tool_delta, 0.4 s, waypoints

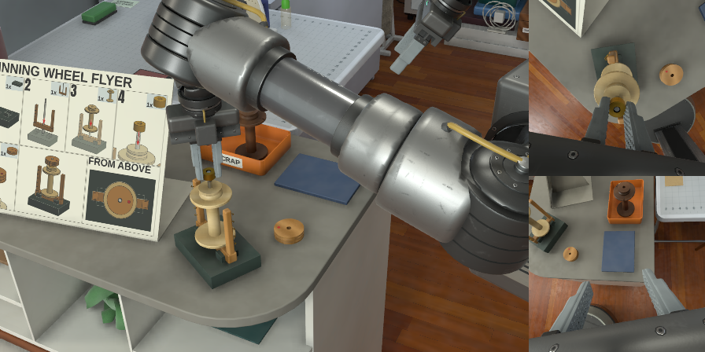R 218 610 1211, -53 84 13, 24 0 97, 66. L -124 706 1015, 0 100 0, 98 0 19, 20. Camera 898, -3 58 81, 100 4 0

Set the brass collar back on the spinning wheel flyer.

R500499499 L500500513500500500481
